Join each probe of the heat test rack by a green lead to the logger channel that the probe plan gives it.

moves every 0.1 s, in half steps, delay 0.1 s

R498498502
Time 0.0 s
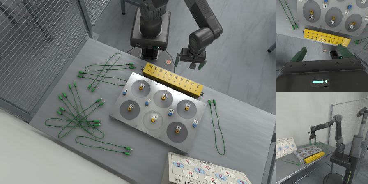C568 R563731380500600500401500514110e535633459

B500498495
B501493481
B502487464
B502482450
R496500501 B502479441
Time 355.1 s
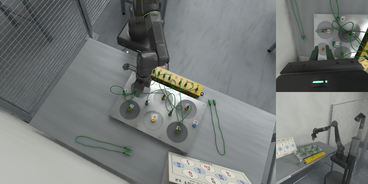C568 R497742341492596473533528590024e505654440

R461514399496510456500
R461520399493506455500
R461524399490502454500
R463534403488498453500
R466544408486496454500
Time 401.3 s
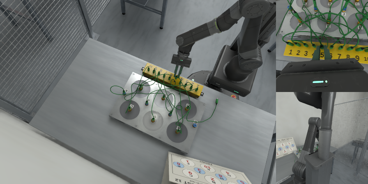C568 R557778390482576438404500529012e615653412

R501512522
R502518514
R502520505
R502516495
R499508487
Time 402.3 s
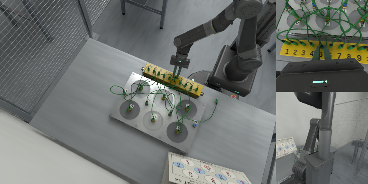C568 R556783388483576438404501529012e610656412

R494498463
R495500460
R494500461
R494498461
R494498463
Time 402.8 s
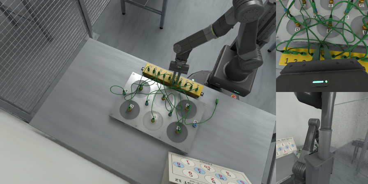C568 R553783378483576438404501529012e609656406

R494498468
R494500472
R498500481
R500498489
R500498496
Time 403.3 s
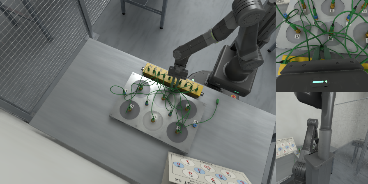C568 R552783371483576438404501528012e609656403

hold
hold
hold
R501500493
R499500487
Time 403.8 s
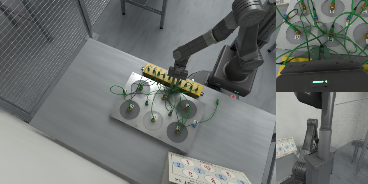C568 R552783370482576438404501529012e609656403

R494498483
R494498481
R496498482
R496496486
R499488494
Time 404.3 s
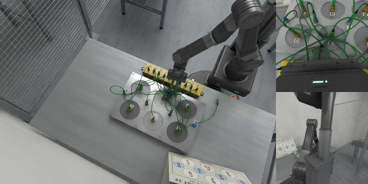C568 R550783366483576438404501529012e608657400

R501480502
R504470509
R506464519
R513472538
R520484555
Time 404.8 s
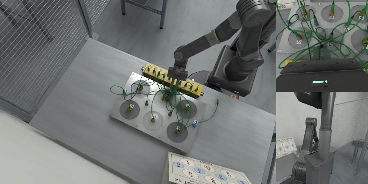C568 R551776369482576438404501529012e615653403

R523498566
R524510568
R521518556
R516520541
R511518524
